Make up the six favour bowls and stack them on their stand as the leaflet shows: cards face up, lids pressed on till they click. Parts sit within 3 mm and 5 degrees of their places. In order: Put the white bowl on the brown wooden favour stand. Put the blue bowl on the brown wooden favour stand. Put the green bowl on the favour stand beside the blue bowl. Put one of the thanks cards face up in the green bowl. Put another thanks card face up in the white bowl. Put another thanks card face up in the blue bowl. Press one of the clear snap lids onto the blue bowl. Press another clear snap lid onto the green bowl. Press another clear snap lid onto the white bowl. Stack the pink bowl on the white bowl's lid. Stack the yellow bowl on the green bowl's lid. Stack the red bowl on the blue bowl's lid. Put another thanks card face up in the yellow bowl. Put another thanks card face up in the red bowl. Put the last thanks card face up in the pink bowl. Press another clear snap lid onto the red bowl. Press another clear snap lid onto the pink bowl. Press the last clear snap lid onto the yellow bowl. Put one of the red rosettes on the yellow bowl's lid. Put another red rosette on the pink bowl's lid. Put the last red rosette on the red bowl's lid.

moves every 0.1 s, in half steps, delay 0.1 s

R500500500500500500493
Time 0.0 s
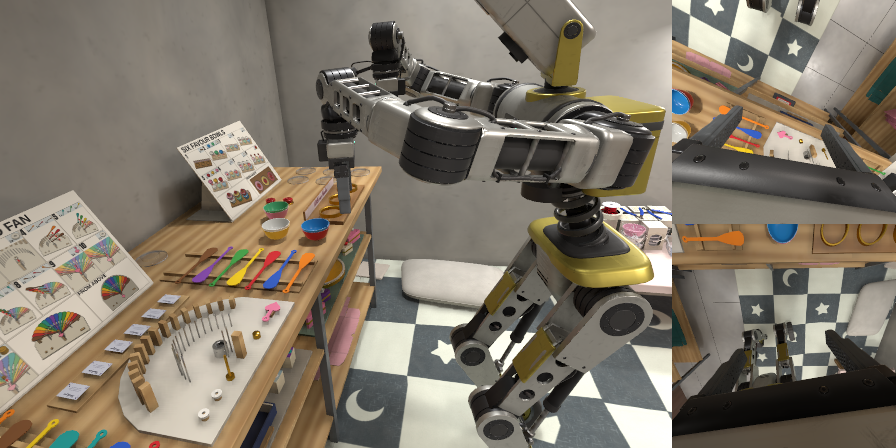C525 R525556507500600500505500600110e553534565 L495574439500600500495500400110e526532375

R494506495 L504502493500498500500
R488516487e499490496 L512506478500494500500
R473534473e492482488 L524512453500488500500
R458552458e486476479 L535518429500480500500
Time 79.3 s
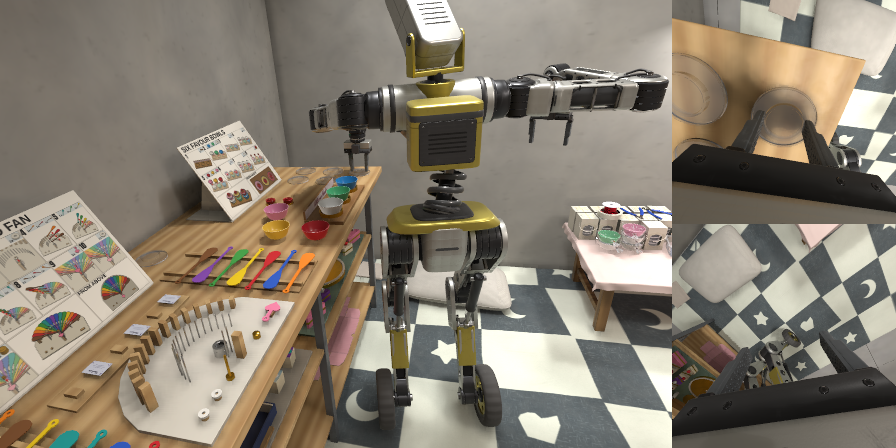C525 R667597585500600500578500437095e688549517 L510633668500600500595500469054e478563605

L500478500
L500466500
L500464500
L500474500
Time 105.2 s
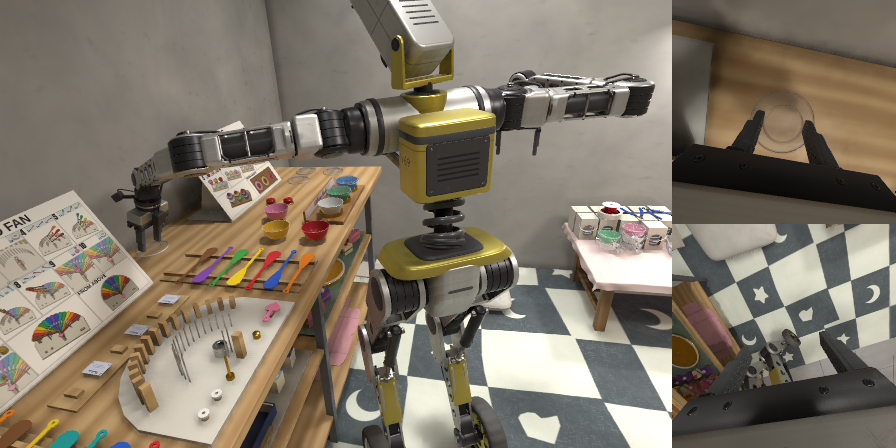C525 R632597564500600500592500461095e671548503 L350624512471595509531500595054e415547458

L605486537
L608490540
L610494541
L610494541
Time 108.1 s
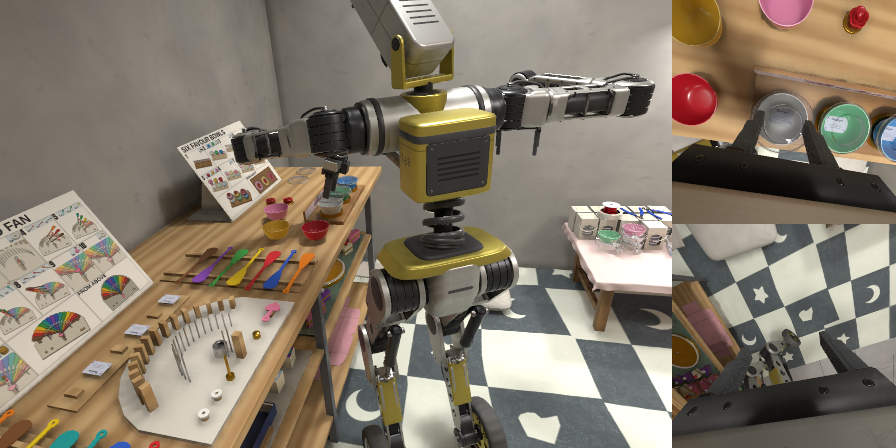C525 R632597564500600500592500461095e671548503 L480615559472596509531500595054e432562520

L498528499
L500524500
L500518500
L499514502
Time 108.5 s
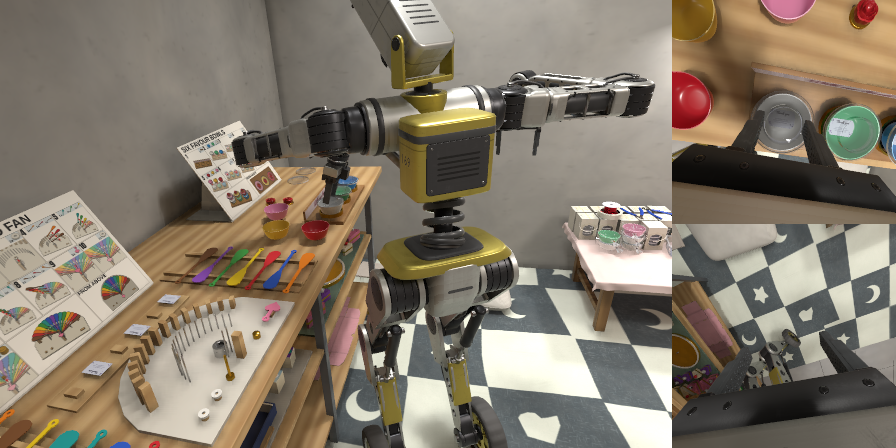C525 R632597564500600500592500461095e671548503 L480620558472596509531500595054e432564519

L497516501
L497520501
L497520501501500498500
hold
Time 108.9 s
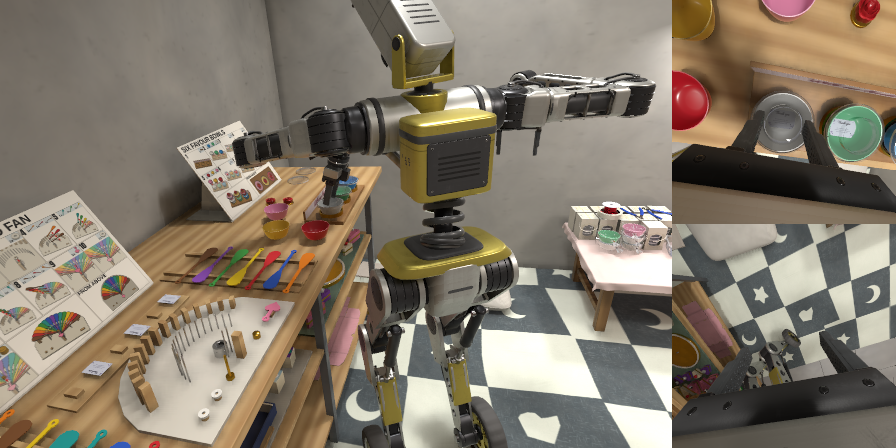C525 R632597564500600500592500461095e671548503 L480621558472595509531500595054e432564519

L497512501
L500504500
L500496500
L500492500500500500500
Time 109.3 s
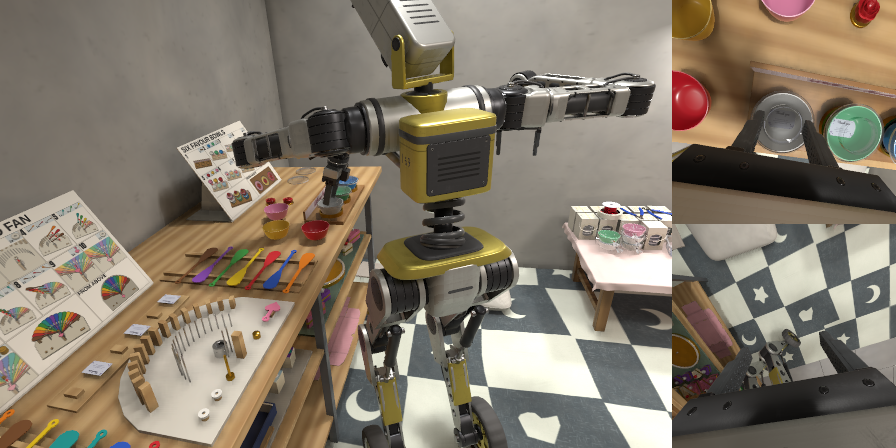C525 R632597564500600500592500461095e671548503 L480621558472596509531500595054e432564519

L500490500
hold
hold
hold
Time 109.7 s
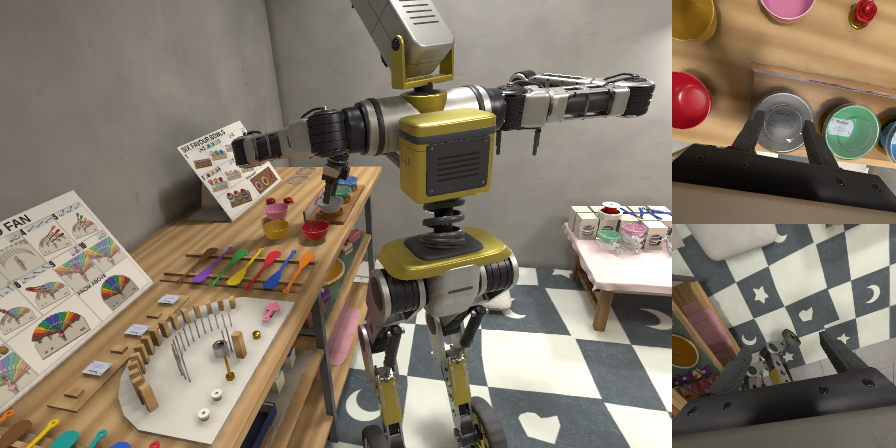C525 R632597564500600500592500461095e671548503 L480619558472596509531500595054e432564519

L500506500
L500510500
L500508500
L500504500500500500515
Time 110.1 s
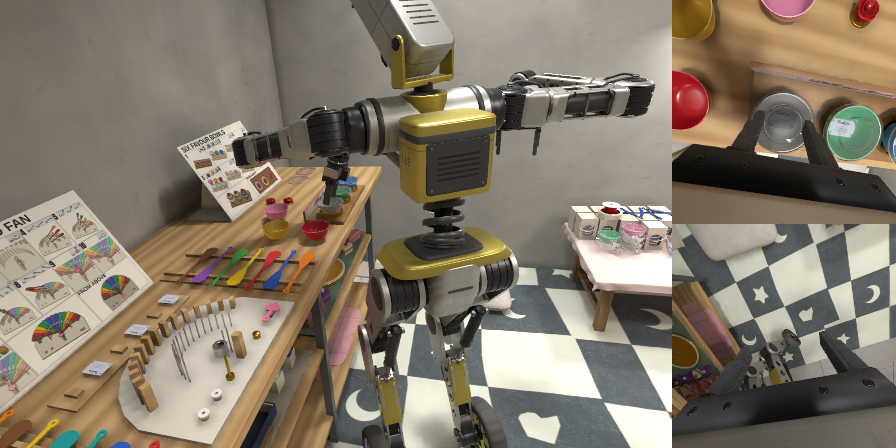C525 R632597564500600500592500461095e671548503 L480621559472596509531500595054e432564519

L500502500500500500509
hold
hold
hold
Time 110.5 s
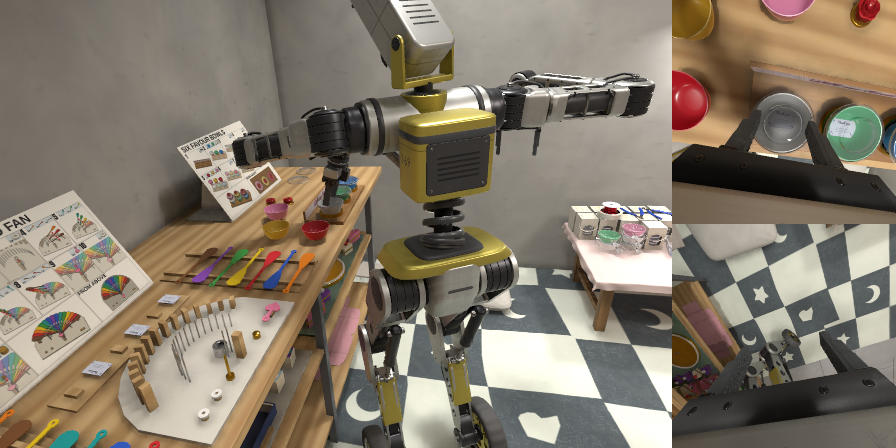C525 R632597564500600500592500461095e671548503 L480621559472596509531500595063e432565519

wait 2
L498482499
L493466500
L468462505499500494500
L440470508495500490540
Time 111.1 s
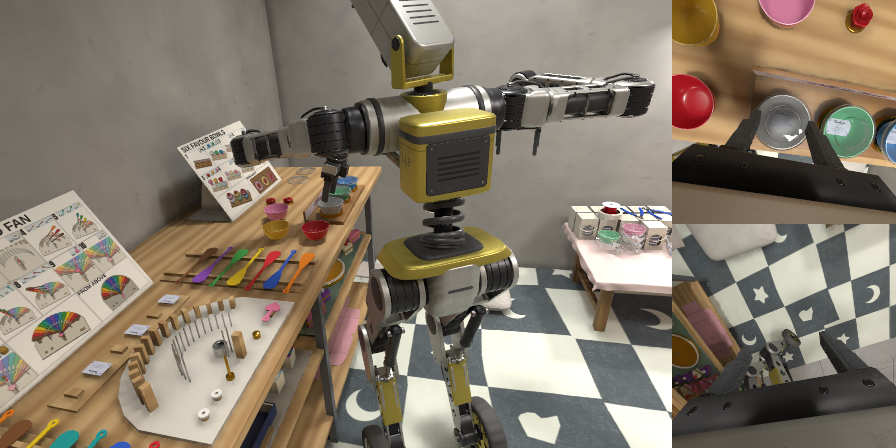C525 R632597564500600500592500461095e671548503 L477615559473596509531500595063e429562517

L412486510495500485500
L400498511495500482500
L394504512493500481500
L393506514493500481500
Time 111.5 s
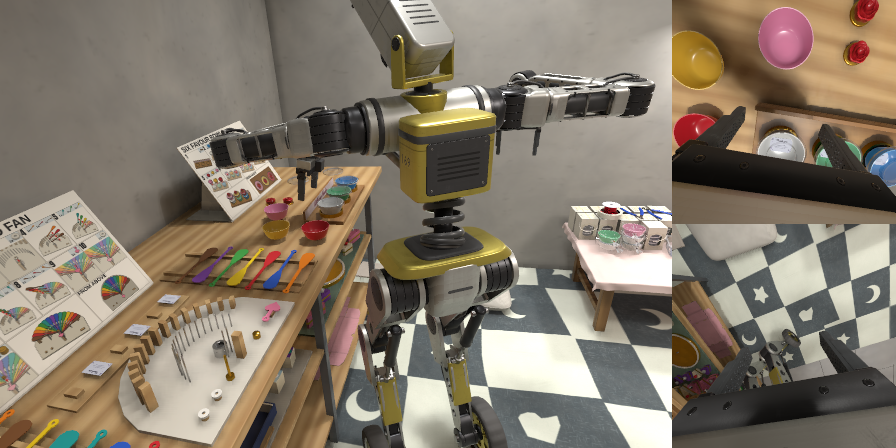C525 R632597564500600500592500461095e671548503 L457614561485599504531500595103e420558502

L394506512495500482500
L400506511495500482500
L422504509497500486500
L450502508498500492500
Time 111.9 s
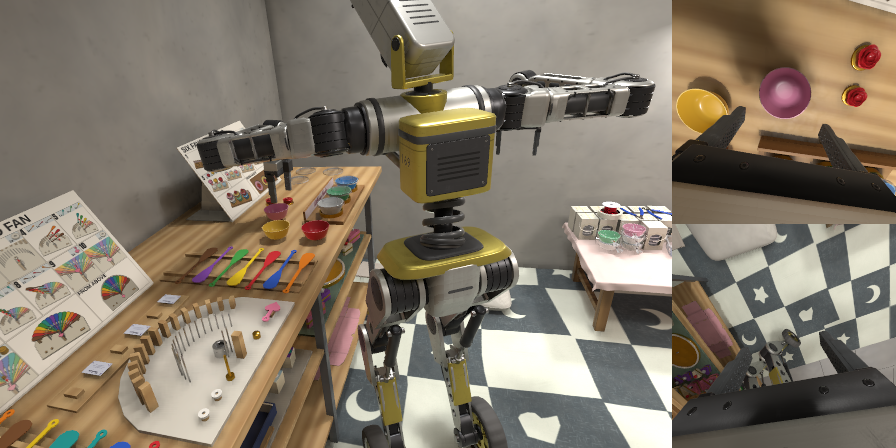C525 R632597564500600500592500461095e671548503 L437615564498600501531500595103e417557495

L477500502
L494500501
hold
hold
hold
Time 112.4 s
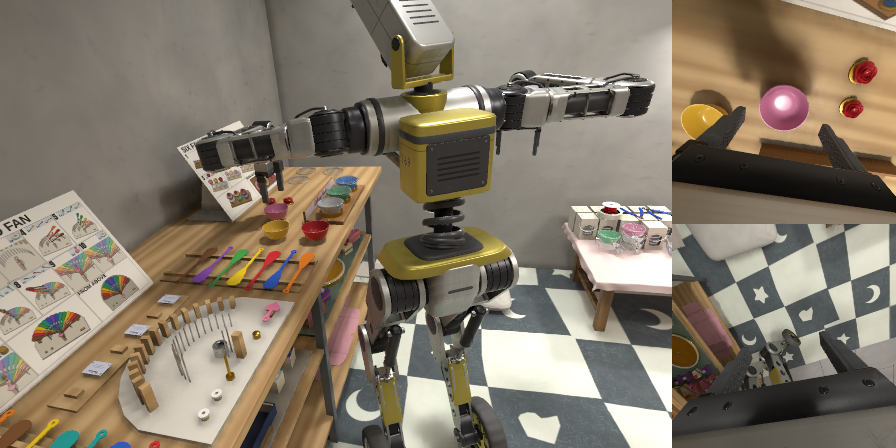C525 R632597564500600500592500461095e671548503 L434615565499600500531500595103e417557494

L500512500
L502526501e501500503
L502546501
L502554501
L500546500499500497500
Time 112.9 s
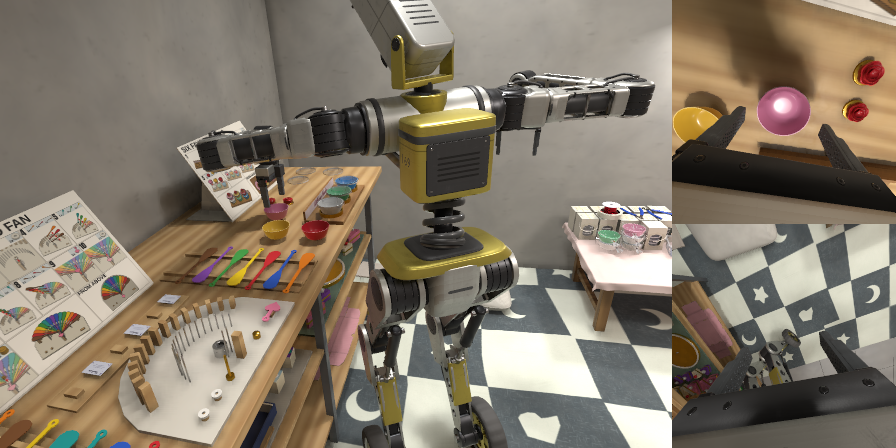C525 R632597564500600500592500461095e671548503 L434622565499600500531500595103e418559495

L498530499
L500514500
hold
hold
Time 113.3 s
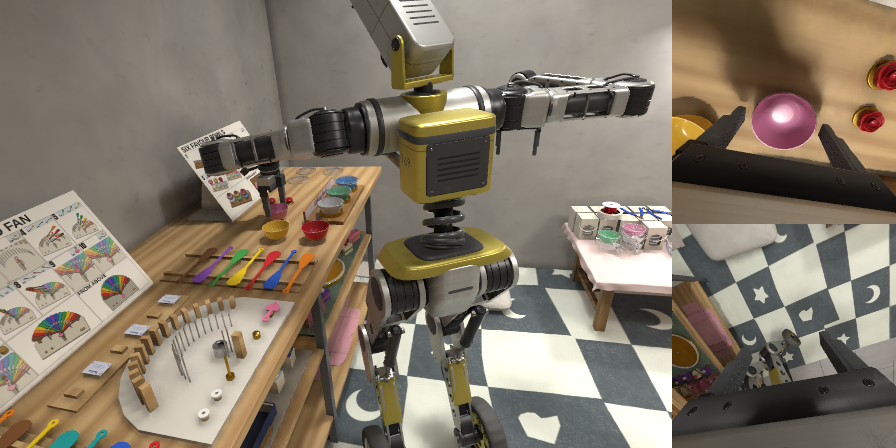C525 R632597564500600500592500461095e671548503 L434628565501600500531500595103e418560495

L500498500502500501490
hold
hold
hold
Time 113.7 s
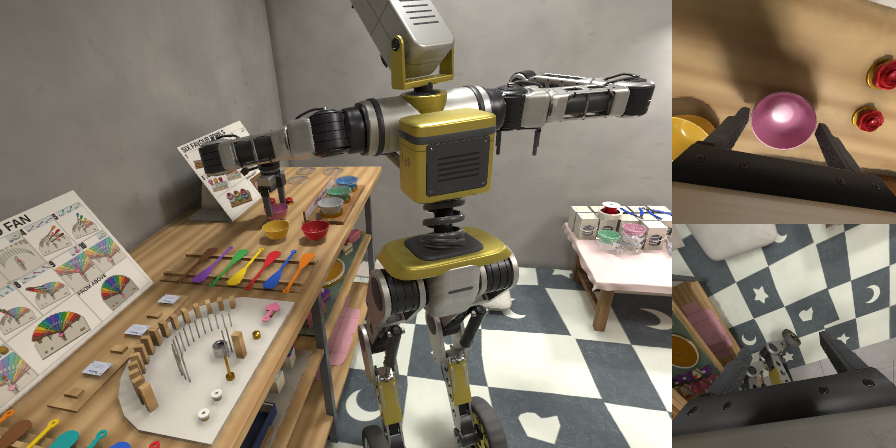C525 R632597564500600500592500461095e671548503 L434627565500600500531500595093e418560495

L500502500500500500488
hold
L500500500498500499493
hold
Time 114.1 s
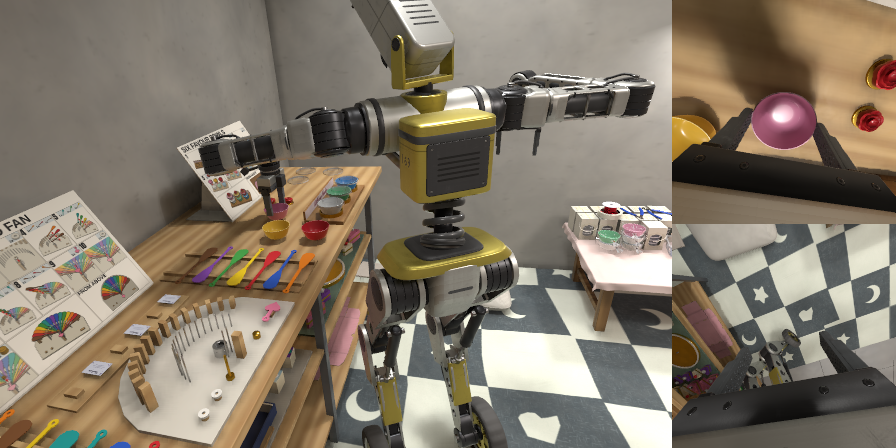C525 R632597564500600500592500461095e671548503 L434627565500600500531500595085e418560495

L500498500500500500500
L500490500502500501504
L500476500
L500458500
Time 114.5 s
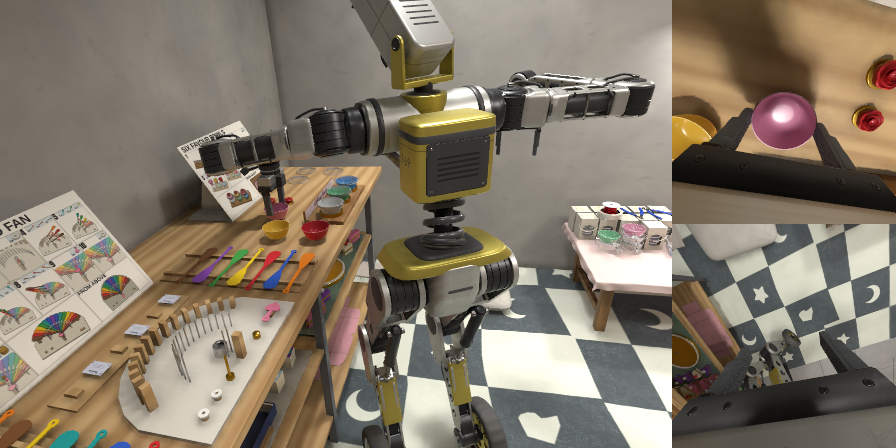C525 R632597564500600500592500461095e671548503 L434626565500600501531499595085e418559495

L498446499
L500452500
L500466500
L500484500
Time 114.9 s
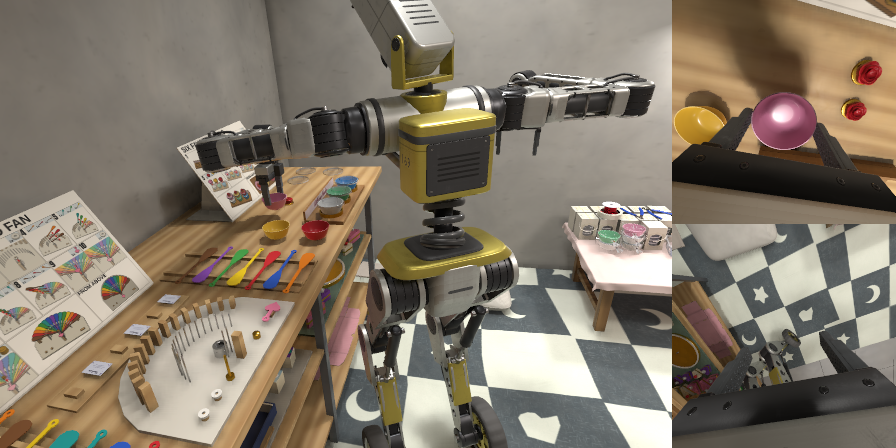C525 R632597564500600500592500461095e671548503 L434616565500600501531499595085e417556494

hold
hold
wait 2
L513496499
L531490496
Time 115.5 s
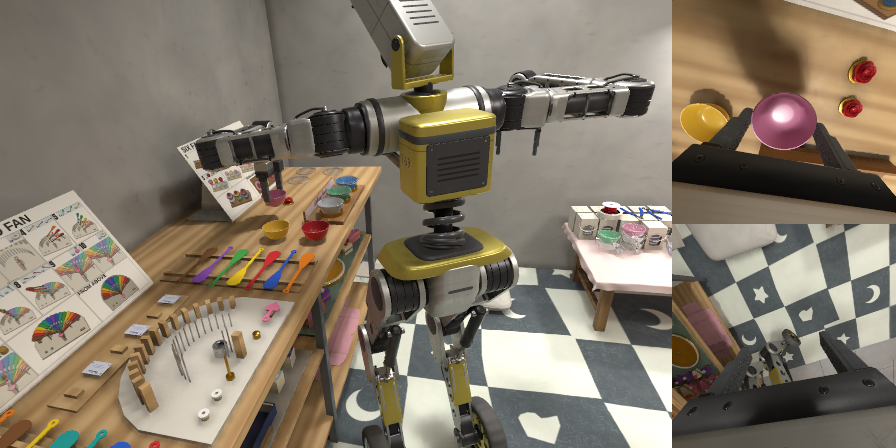C525 R632597564500600500592500461095e671548503 L434615565500600500531500595085e417556494

L557480494
L578474491497500501500
L593470489
L597470487
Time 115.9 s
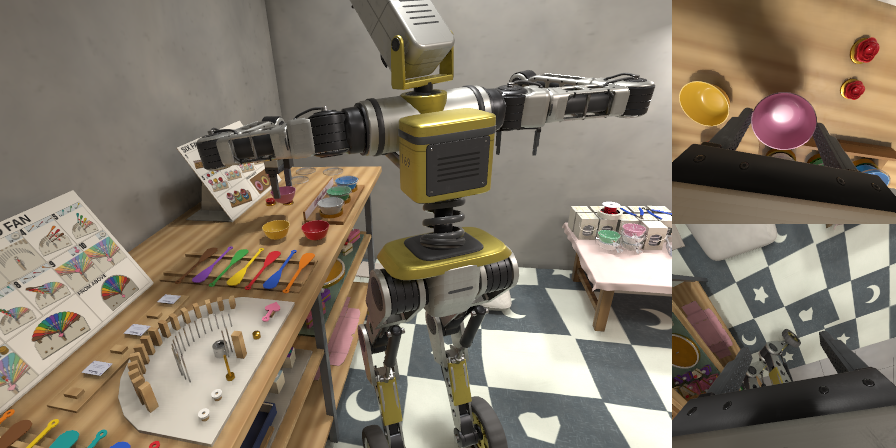C525 R632597564500600500592500461095e671548503 L447611563500600500531500595085e418556498

L600470486e512492537
L599472488
L596474489
L589476489
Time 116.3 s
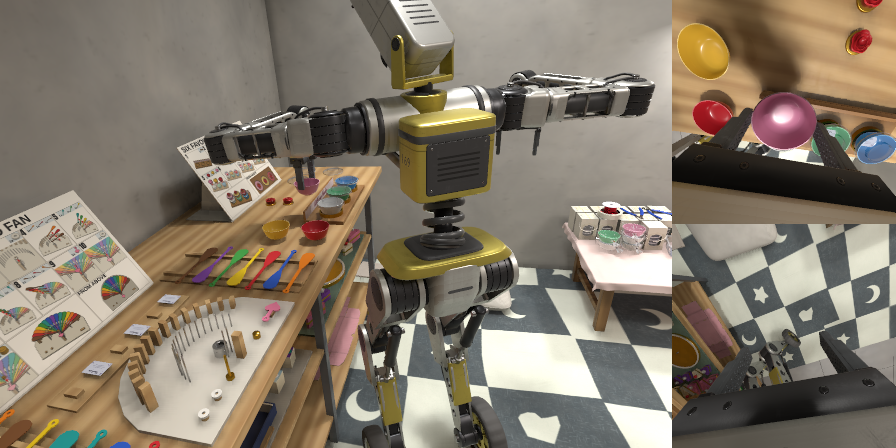C525 R632597564500600500592500461095e671548503 L468604560499600500531501595085e422555507

L566480491
L542488494
L521494497
hold
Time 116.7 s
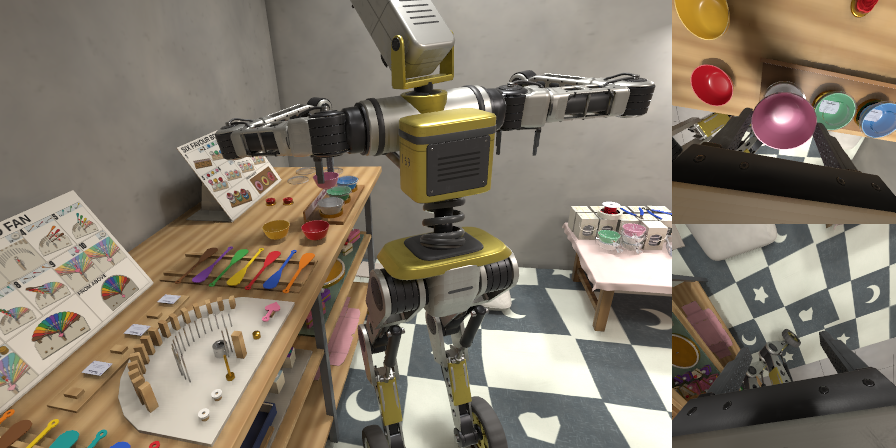C525 R632597564500600500592500461095e671548503 L481601558500600499531501595085e425555514

L500500500
hold
hold
hold
L498512499
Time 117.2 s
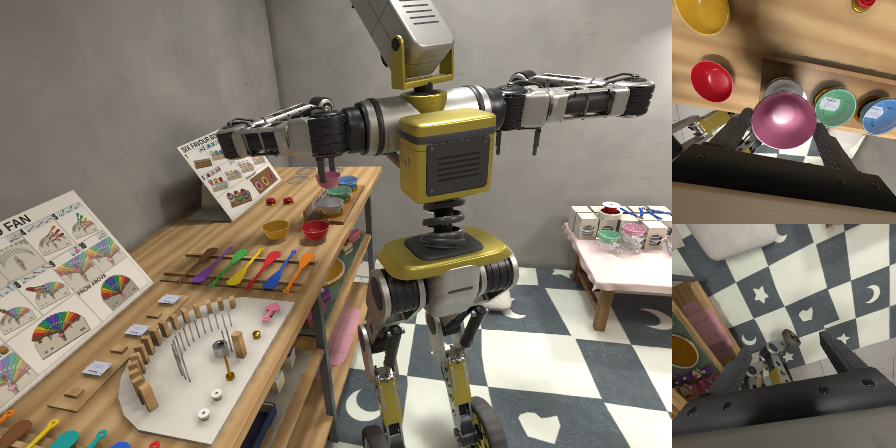C525 R632597564500600500592500461095e671548503 L481601558500600499531501595085e425555513

L496524499
L496540499
L498548499
L500542500
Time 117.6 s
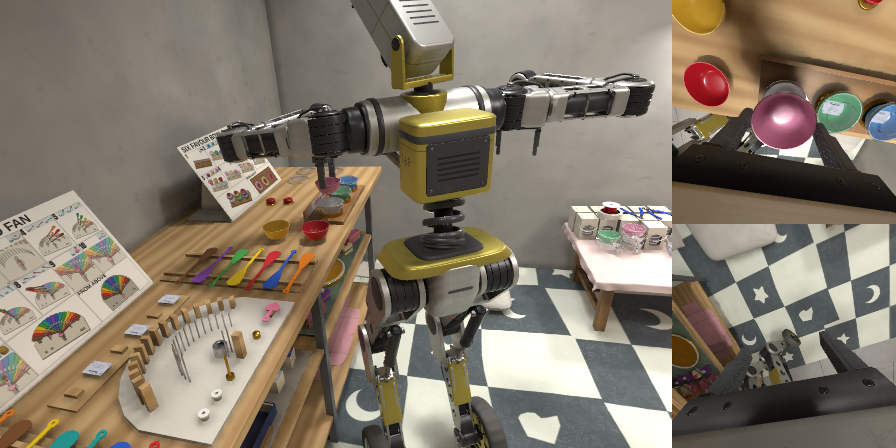C525 R632597564500600500592500461095e671548503 L481608558500600499531501595085e425558512

L500528500
L500514500503500499500
L500504500501500498514
L500500500500500500510
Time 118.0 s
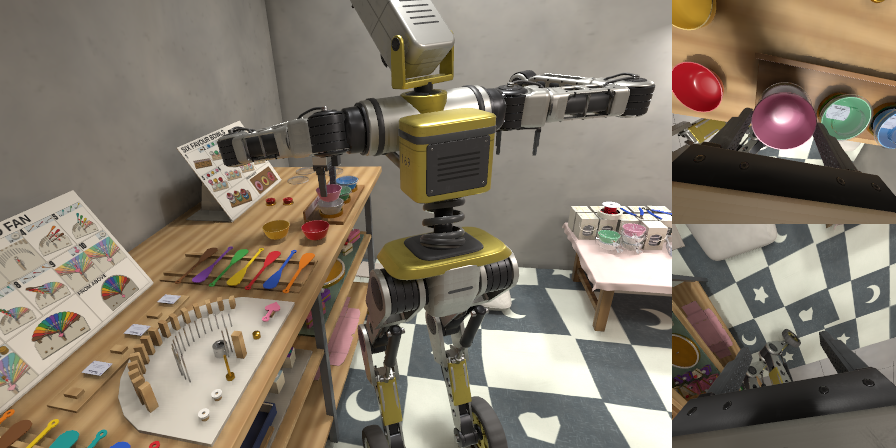C525 R632597564500600500592500461095e671548503 L480612558500600500531500595096e425560512

hold
hold
hold
hold
L500486500
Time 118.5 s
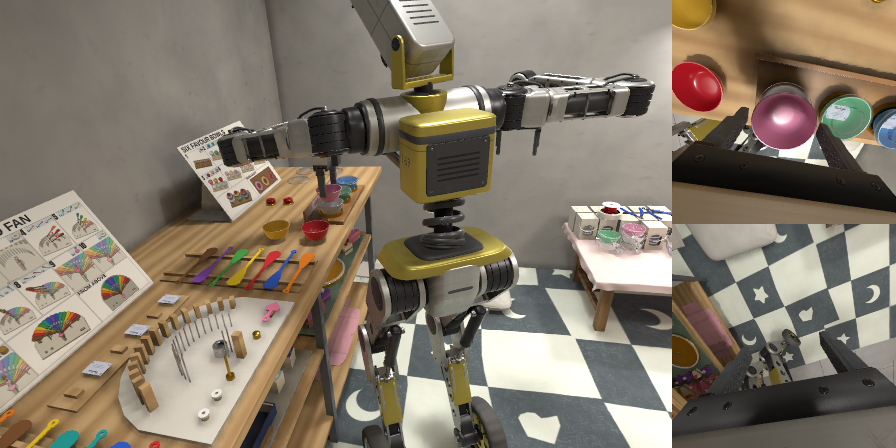C525 R632597564500600500592500461095e671548503 L481612558500600500531500595095e425560512

L497472498
L481464485
L461468472500500500508
L439484458
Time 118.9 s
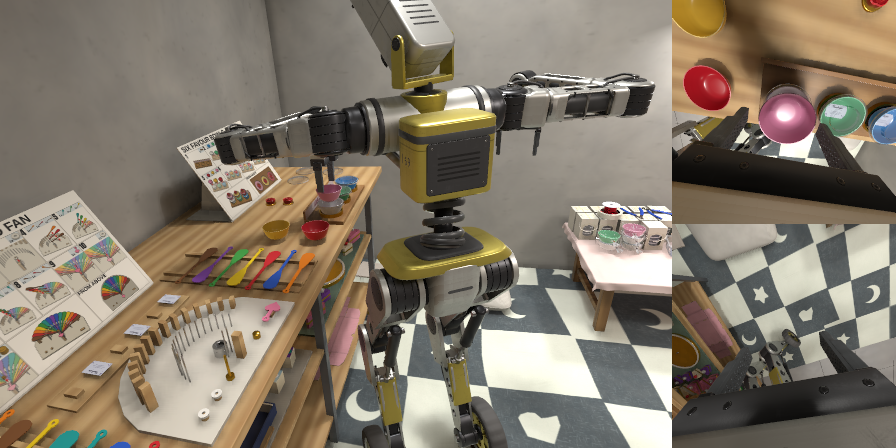C525 R632597564500600500592500461095e671548503 L477606555500600500531500595100e422557508

L425500446
L420514440
L420518440
L420524440
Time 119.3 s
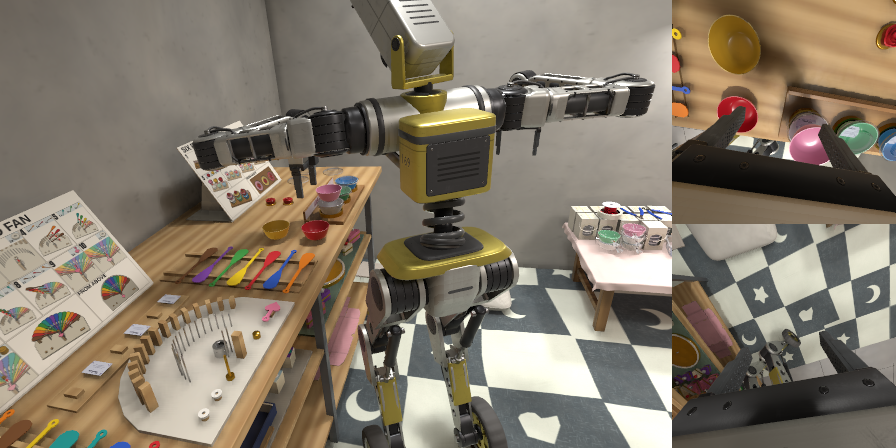C525 R632597564500600500592500461095e671548503 L460607543500600500531500595103e415554487

L420528443
L424530445
L430530450
L447522460
